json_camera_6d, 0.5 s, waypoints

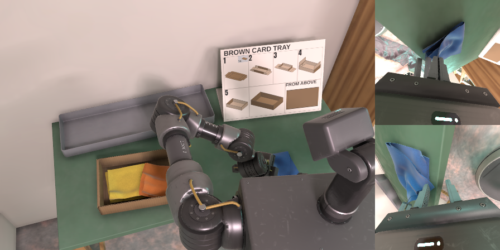R 371 234 1329, -36 12 92, 51 85 9, 40. L 303 171 1297, 50 23 84, 24 -96 12, 2. Base. Camera 1203, -2 -61 -79
{"right": {"position": [0.371, 0.234, 1.329], "rotation": [0.778, -0.507, 0.370, 0.512, 0.854, 0.094], "gripper": 0.040}, "left": {"position": [0.303, 0.171, 1.297], "rotation": [-0.833, -0.145, 0.534, 0.242, -0.963, 0.116], "gripper": 0.002}, "base": [0.000, 0.000, 0.000]}

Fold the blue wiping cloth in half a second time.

{"right": {"position": [0.390, 0.239, 1.327], "rotation": [0.778, -0.507, 0.371, 0.514, 0.853, 0.089], "gripper": 0.040}, "left": {"position": [0.303, 0.171, 1.297], "rotation": [-0.833, -0.144, 0.534, 0.241, -0.963, 0.116], "gripper": 0.000}, "base": [0.000, 0.000, 0.000]}
